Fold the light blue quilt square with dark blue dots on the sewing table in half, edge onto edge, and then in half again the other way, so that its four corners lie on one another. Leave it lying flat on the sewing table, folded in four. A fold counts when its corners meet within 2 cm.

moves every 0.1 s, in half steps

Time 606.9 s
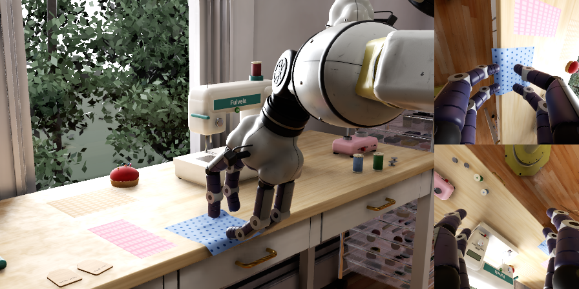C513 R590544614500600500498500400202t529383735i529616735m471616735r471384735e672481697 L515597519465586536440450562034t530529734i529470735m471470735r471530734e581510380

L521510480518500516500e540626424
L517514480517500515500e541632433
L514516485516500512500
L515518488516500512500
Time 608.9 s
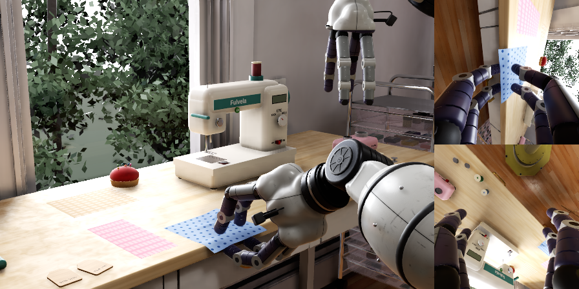C513 R590544614500600500498500400202t529383735i529616735m471616735r471384735e671481697 L516606518443557559460418541019t530523735i529479735m471477735r471524735e605575359

L504494498t500494500i500506500m500505500r500494500
L503494499t500494500i500506500m500505500r500494500
L501494498t500495500i500506500m500505500r500494500
L501494498t500494500i500506500m500505500r500494500
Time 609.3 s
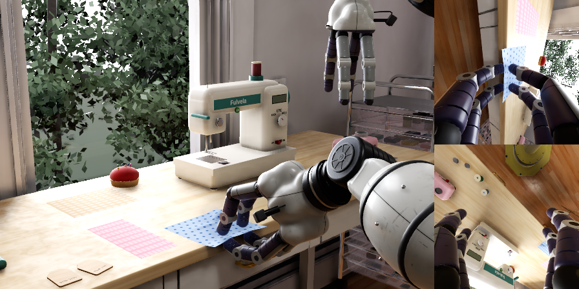C513 R590544614500600500498500400202t529383735i529616735m471616735r471384735e671481697 L517605518443557559460418541004t530515735i529486735m471484735r471517735e605576359

L501496498t500494500i500506500m500505500r500494500
Lt500494500i500506500m500505500r500494500
Lt500493499i500507499m500505500r500494499
Lt500497499i500503499m500505500r500494500
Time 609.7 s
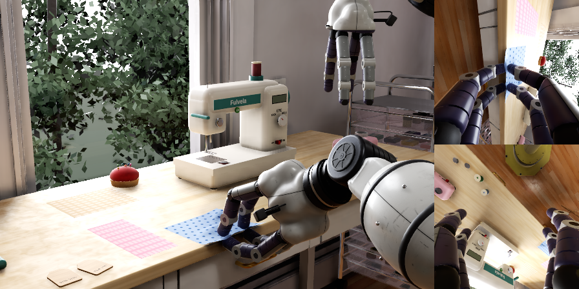C513 R590544614500600500498500400202t529383735i529616735m471616735r471384735e671481697 L517604518443557559460418541000t530512736i529488737m471487735r471512736e606576359

Li500503498m500507499r500493499
Lt500495498i500506498m500503499r500496498
Lt500492497i500510496m500507496r500492496
Lt500490496i500514494m500512494r500488494
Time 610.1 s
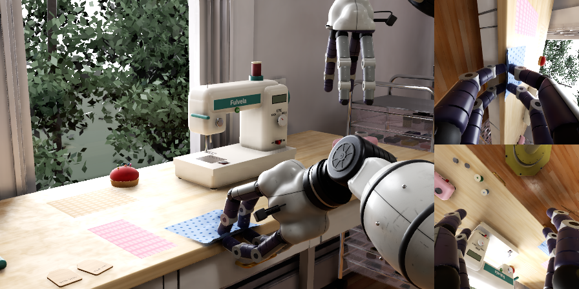C513 R590544614500600500498500400202t529383735i529616735m471616735r471384735e671481697 L517604518443557559460418541000t530512736i529487736m471487736r471512736e606576359

Lm500511495
Le502508501
Le503528507
Le504540509
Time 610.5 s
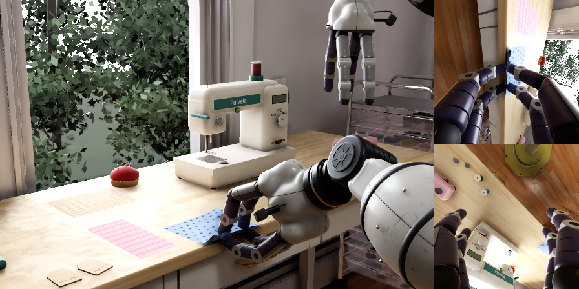C513 R590544614500600500498500400202t529383735i529616735m471616735r471384735e671480697 L517604518443557559460418541000t530512736i529488736m471488735r471512736e606579360

Le503544511
Le503550514
Le504552516
Le505554519
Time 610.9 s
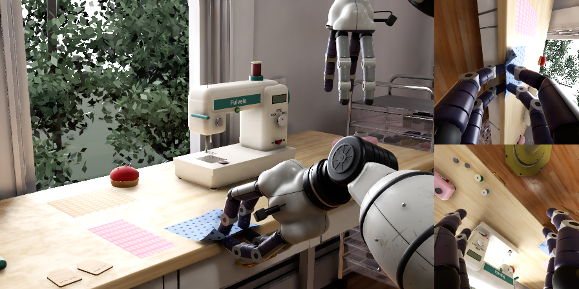C513 R590544614500600500498500400202t529383735i529616735m471616735r471384735e671481697 L517604518443557559460418541000t530512736i529488736m471488735r471512736e607589363

Le505556522
Le504556524
Le505558526
Le504558528
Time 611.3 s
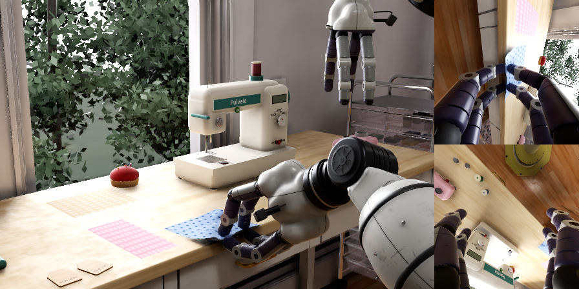C513 R590544614500600500498500400202t529383735i529616735m471616735r471384735e671480697 L517604518443557559460418541000t530512736i529488736m471488735r471512736e608602368

Le505558531
Le502560534
Le501556536
Le502556539
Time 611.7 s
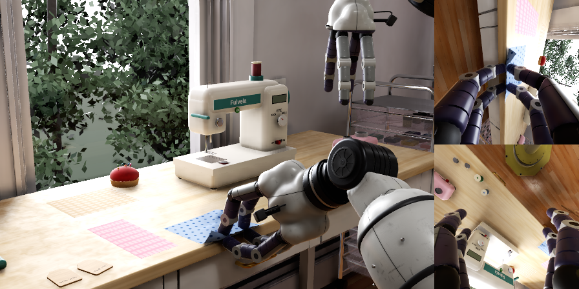C513 R590544614500600500498500400202t529383735i529616735m471616735r471384735e671481697 L517604518443557559460418541000t530512736i529488736m471488735r471512736e609615375

Le504554540
Le503554542
Le502552546
Le501550548
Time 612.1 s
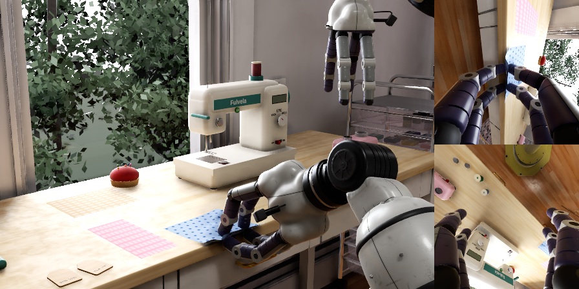C513 R590544614500600500498500400202t529383735i529616735m471616735r471384735e671480697 L517604518443557559460418541000t530512736i529488736m471488735r471512736e610627385

Le501548548
Le500546549
Le501546552
L498498503497500498500e484530549
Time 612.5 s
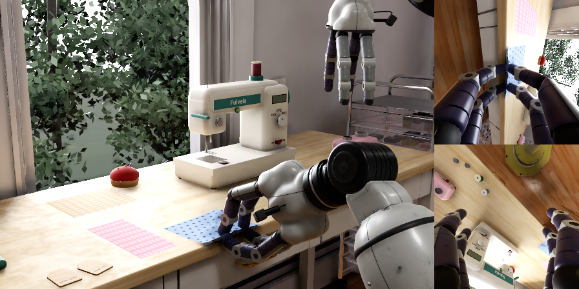C513 R590544614500600500498500400202t529383735i529616735m471616735r471384735e671480697 L517604518443557559460418541000t530512736i529488736m471488735r471512736e611638396

L495490509489500491500e435480526
L490480513482500484500e394432508
L487474513480500483500t500492497i500513495m500510496r500490496e385402493
L484476514482500484500e396392486
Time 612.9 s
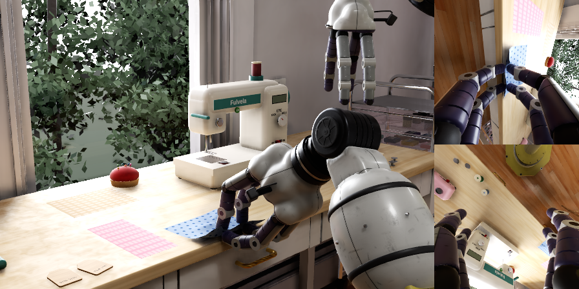C513 R590544614500600500498500400202t529383735i529616735m471616735r471384735e671480696 L516601520450569552452428550000t530511736i529486736m471487735r471511736e594628398

L484480514483500482500t500492497e407394490
L488482509484502483500t500491496i500515494m500512495r500489495e424418510
L489480507486502484500e432442531
L487484511486500484500e436468555
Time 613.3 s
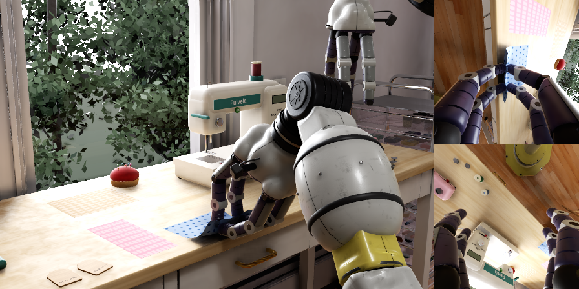C513 R590544614500600500498500400202t529383735i529616735m471616735r471384735e671480696 L514598521458580543445440557000t530511736i529486736m471487735r471511735e575610401

L484486514484500483500e438472567
L485486517483500482500
L482486517480500483500
L483490520480500483500e441456565
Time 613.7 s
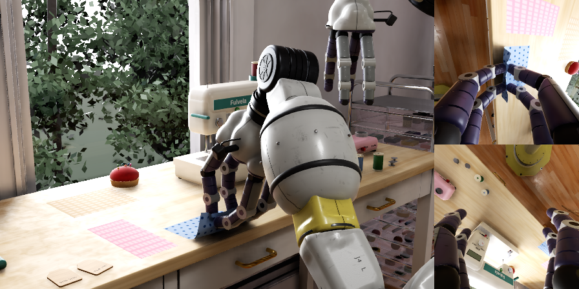C513 R590544614500600500498500400202t529383735i529616735m471616735r471384735e671480696 L510595525471590531437457565000t529511736i529486736m471487735r471511735e562602415

L483490520482500484500m500511496e449442549
L483488520482500484500e453422527
L482488517483500485500e460410511
L482492517483500485500e466410510
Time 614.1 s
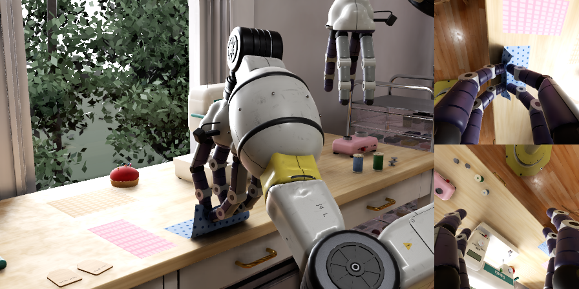C513 R590544614500600500498500400202t529383735i529616735m471616735r471384735e671480696 L507594528483597517432476570000t529511736i529486737m471487735r471511735e551586424

L483494516486500484500e471414513
L482496517486500484500e474418519
L481500519486500484500e476416523
L482502522484500483500e478414529
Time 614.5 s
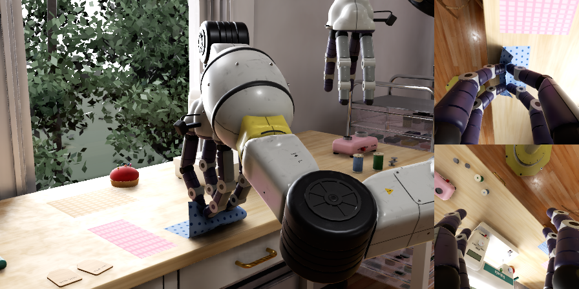C513 R590544614500600500498500400202t529383735i529616735m471616735r471384735e671480696 L504594531497600503430496572000t529511735i529486737m471487735r471511735e544567430

L482504522483500482500e479414539
L478506524483500482500e480418551
L475508525481500481500e482410564
L474510527479500480500e485406578
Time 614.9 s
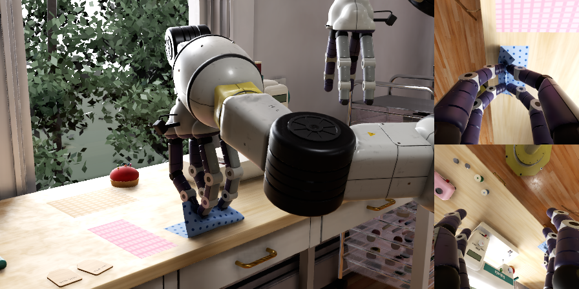C513 R590544614500600500498500400202t529383735i529616735m471616735r471384735e671480696 L500595536515598487432520571000t529511735i529486737m471487735r471511735e539548443

Re501502503 L472514530478500482500e490406590
L472514530479500485500e496412598
L475516525481500489500e502436593
L478508521488502493500e504448578
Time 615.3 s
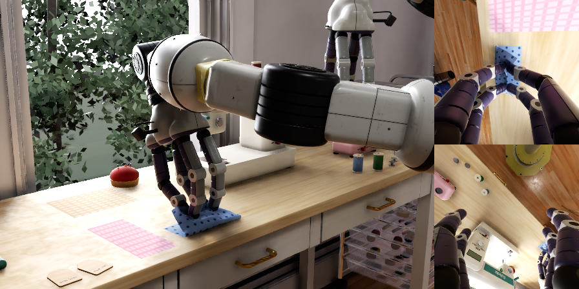C513 R590545614500600500498500400202t529383735i529616735m471616735r471384735e671481696 L495598541530591472437541566000t530511735i529486737m471488735r471511735e537530466

L486508515490502496500e507464558
L487508513494502499500e507468546
L492508509e503480525
L498500503498500503500
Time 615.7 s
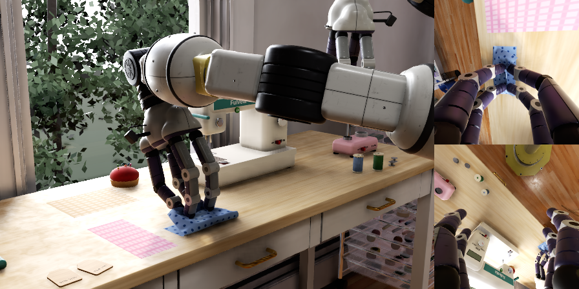C513 R590545614500600500498500400202t529383735i529616735m471616735r471384735e671481697 L493599543533589467439546564000t530511735i529486737m471488735r471511735e539524478

L503498499500500504500
hold
L500502500
hold
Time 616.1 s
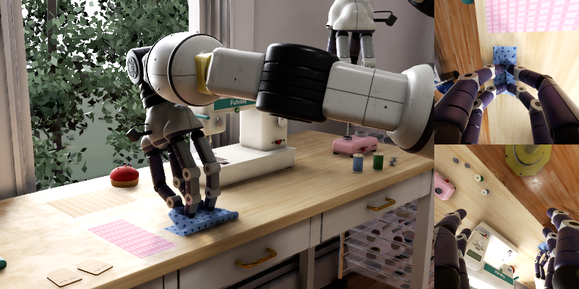C513 R590544614500600500498500400202t529383735i529616735m471616735r471384735e671481697 L493599543531589467438545564000t530510735i529486737m471488735r471511735e539524477

L500500500
hold
hold
hold
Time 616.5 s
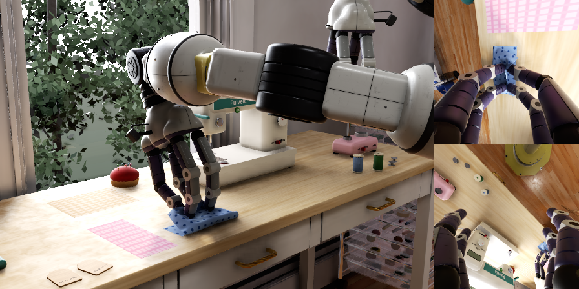C513 R590544614500600500498500400202t529383735i529616735m471616735r471384735e671481697 L493599543531589467438545564000t530510735i529486737m471488735r471511735e539524477

hold
hold
hold
hold
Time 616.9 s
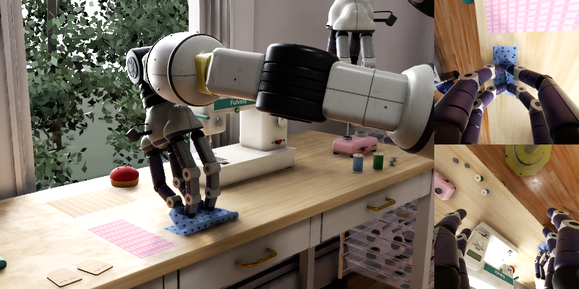C513 R590544614500600500498500400202t529383735i529616735m471616735r471384735e671481697 L493599543531589467438545564000t530510735i529486737m471488735r471511735e539524477

Lt500497498i500510495m500506497r500494497
Lt500508499i500498497m500494498r500506498
Lt500517499i500487497m500485499r500516499
Lt500518500i500483499m500483500r500518500
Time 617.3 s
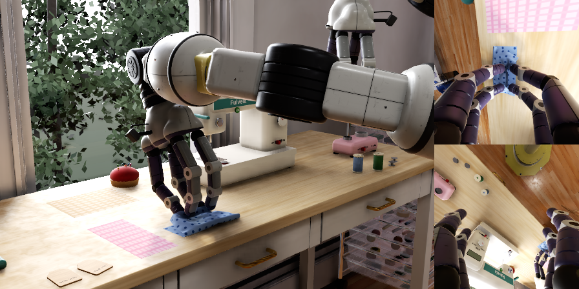C513 R590544614500600500498500400202t529383735i529616735m471616735r471384735e671481697 L493599543531589467438545564018t530523734i529479734m471478734r471521734e539524477

Lm500488501
hold
hold
hold
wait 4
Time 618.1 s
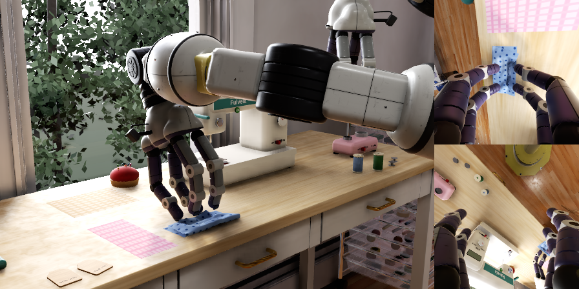C513 R590544614500600500498500400202t529383735i529616735m471616735r471384735e671481697 L493599543531589467438545564035t530530734i529470734m471471734r471530734e539524477

L493486507506500506500e501480494
L485470517512500512500e509456482
L486468515511488513500e511450478
L491482506507474511500e509458477
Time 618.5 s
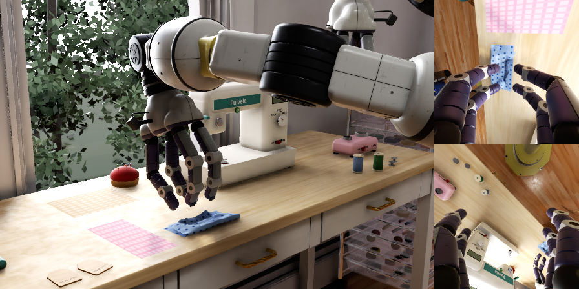C513 R590544614500600500498500400202t529383735i529616735m471616735r471384735e671480697 L491594546527592473433538564035t530530734i529470734m471470734r471530734e540517475

L495492501503466511500e507472474
L498492499503464511500e503484469
L500490500504466509500
L499494497502466508500
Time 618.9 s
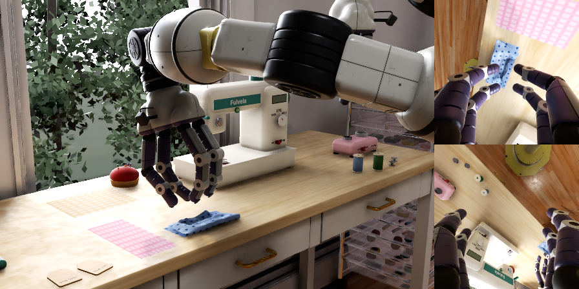C513 R590544614500600500498500400202t529383735i529616735m471616735r471384735e671481697 L490593546525595481414531541035t530530734i529470734m471470734r471530734e541512470

L499496497502466508500
L501494498502466508500
L501492498501464510500
L501494498501466510500
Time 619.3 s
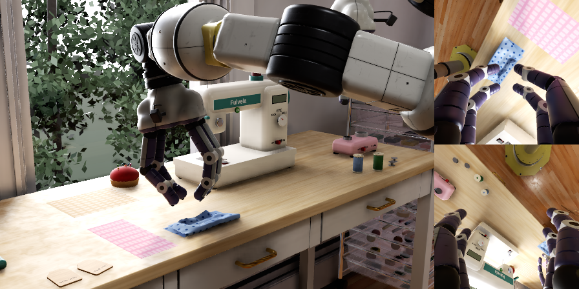C513 R590544614500600500498500400202t529383735i529616735m471616735r471384735e671481697 L490592546521597488404523517035t530530734i529470734m471470734r471530734e542510463

L500494500502468508500
L499492497502466508500
L501494498502466508500
L501494498502466508500e508484472
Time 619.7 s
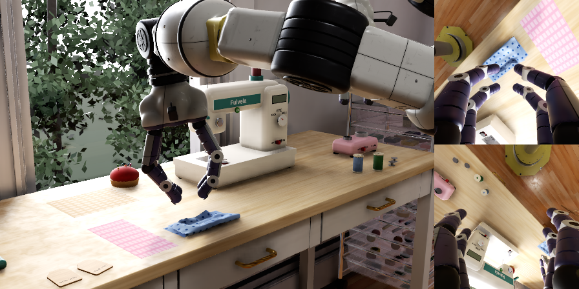C513 R590544614500600500498500400202t529383735i529616735m471616735r471384735e671481697 L490591546517598493402516491035t530530734i529470734m471470734r471530734e543508456

L500492500502466508500
L502492501502466508500e505494473
L501494498502468508500e503500472
L501494498502468508500
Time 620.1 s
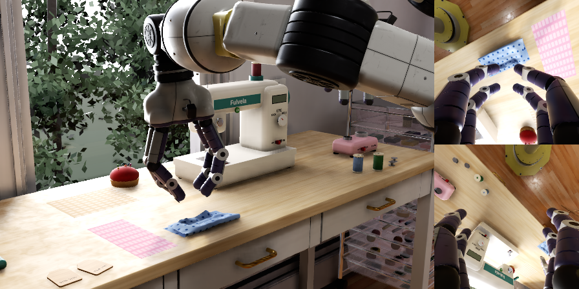C513 R590544614500600500498500400202t529383735i529616735m471616735r471384735e671481697 L489589546511599497407509465035t530530734i529470734m471470734r471530734e545505451

L500494500501466510500
L502494501501466510500
L503494499502468508500
L501492498502468508500
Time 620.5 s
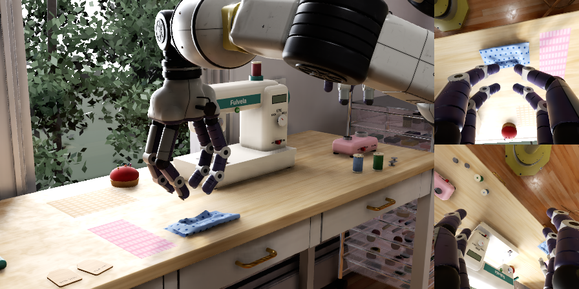C513 R590544614500600500498500400202t529383735i529616735m471616735r471384735e671481697 L489588546504600500419503442035t530530734i529470734m471470734r471530734e547503446

L500494500500472507500
L500496500500478504500
L500498500501486503500
hold
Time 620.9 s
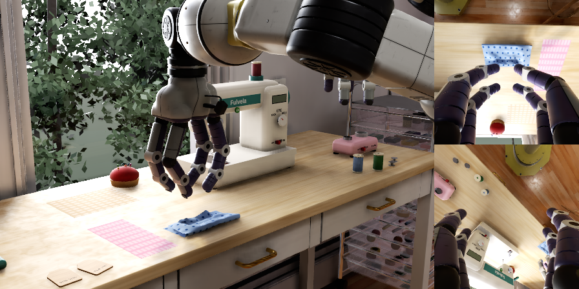C513 R590544614500600500498500400202t529383735i529616735m471616735r471384735e671481697 L489587546500600500429500430035t530530734i529470734m471470734r471530734e548501444

hold
hold
L504516498503500502500
L507534493507500507500
